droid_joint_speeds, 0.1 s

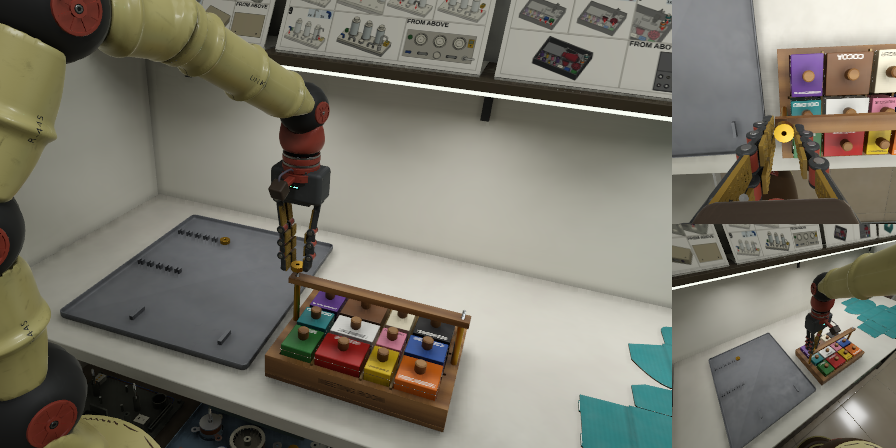R joints -9 -6 27 97 0 61 -17, 511 74 1050, 0 0 -100, 42 -91 0, 23. Torso joints 146. Base. Camera -55 -549 1545, 65 61 -45, 71 -70 6

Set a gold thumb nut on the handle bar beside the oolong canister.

[0.01, 0.00, 0.00, 0.00, 0.00, -0.01, -0.01, 1.00, 0.000, 0.000, 0.000, 0.00]
